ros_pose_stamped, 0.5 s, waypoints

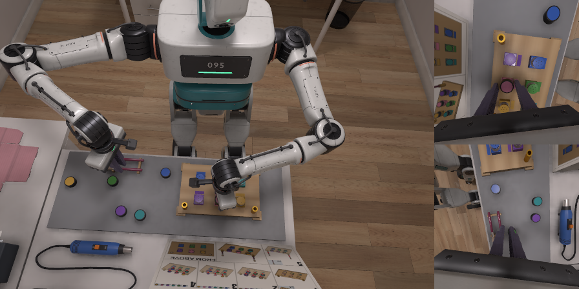R 373 -303 132, 0 0 -100, 94 -33 0, 13. L 463 24 55, 0 0 -100, -98 -20 0, 46. Base. Camera 706 -35 989, -43 5 -90, 2 100 5
right_pose: {position: {x: 0.3727, y: -0.3026, z: 0.1318}, orientation: {x: 0.816, y: 0.579, z: 0.000, w: 0.001}}
right_gripper: {position: 0.0130}
left_pose: {position: {x: 0.4633, y: 0.0237, z: 0.0549}, orientation: {x: 0.776, y: -0.631, z: 0.003, w: 0.000}}
left_gripper: {position: 0.0463}
base: {forward: 0.0000, left: 0.0000, turn_left: 0.000}

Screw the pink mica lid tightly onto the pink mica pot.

right_pose: {position: {x: 0.3718, y: -0.3020, z: 0.1310}, orientation: {x: 0.816, y: 0.579, z: -0.001, w: 0.001}}
left_pose: {position: {x: 0.4624, y: 0.0237, z: 0.0538}, orientation: {x: 0.694, y: -0.720, z: 0.000, w: -0.002}}
left_gripper: {position: 0.0343}
base: {forward: -0.0002, left: 0.0000, turn_left: 0.000}
